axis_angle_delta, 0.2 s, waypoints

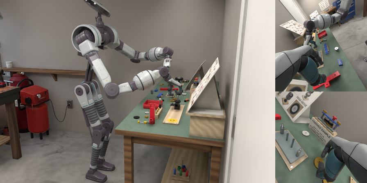R 741 3 879, 3 0 -100, 91 41 3, 10, tips 24 34 133, 26 76 135, 8 54 92. L 593 294 992, -1 0 -100, -25 97 0, 40, tips 21 -28 153, 30 -88 155, 5 -88 154. Base. Camera 1062 -2058 1455, -30 92 -25, 95 30 0

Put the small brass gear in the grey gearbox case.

right gripper: 0.7; thumb: 0.0 0.4 0.0; index: 0.0 0.1 0.1; middle: 0.0 0.0 0.0
left position: 0.0 0.0 0.0; gripper: 4.0; thumb: 0.0 0.0 0.0; index: 0.0 0.1 0.0; middle: 0.0 0.1 0.0
base: 0.0 0.0 0.0
